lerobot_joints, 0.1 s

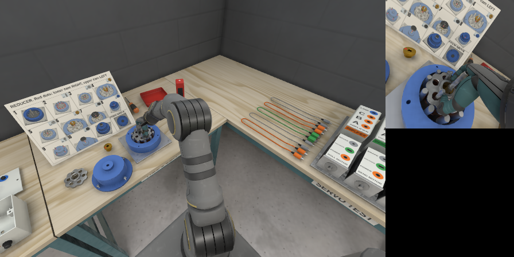R joints 29 36 14 93 38 22 -44, 589 -87 65, 2 25 -97, 100 -6 1, 26, tips 13 13 91, 13 66 92, 5 37 62. Torso joints 515. Base. Camera 0 104 670, 52 -47 -71, -67 -75 0
{"j1.pos": 29.3, "j2.pos": 36.0, "j3.pos": 13.8, "j4.pos": 93.4, "j5.pos": 38.2, "j6.pos": 22.5, "j7.pos": -44.2, "grip.pos": 32, "thumb_x.pos": 13.0, "thumb_y.pos": 13.1, "thumb_z.pos": 90.7, "index_x.pos": 13.5, "index_y.pos": 65.8, "index_z.pos": 91.6, "middle_x.pos": 5.1, "middle_y.pos": 36.8, "middle_z.pos": 62.2, "t1.pos": 515.2, "forward.pos": 0.0, "left.pos": 0.0, "turn_left.pos": 0.0}

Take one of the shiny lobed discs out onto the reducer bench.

{"j1.pos": 29.6, "j2.pos": 36.7, "j3.pos": 14.3, "j4.pos": 93.5, "j5.pos": 38.5, "j6.pos": 21.6, "j7.pos": -44.8, "grip.pos": 32, "thumb_x.pos": 12.6, "thumb_y.pos": 12.7, "thumb_z.pos": 91.0, "index_x.pos": 13.8, "index_y.pos": 65.4, "index_z.pos": 90.9, "middle_x.pos": 5.2, "middle_y.pos": 36.8, "middle_z.pos": 61.5, "t1.pos": 515.2, "forward.pos": -0.2, "left.pos": 0.2, "turn_left.pos": 0.0}
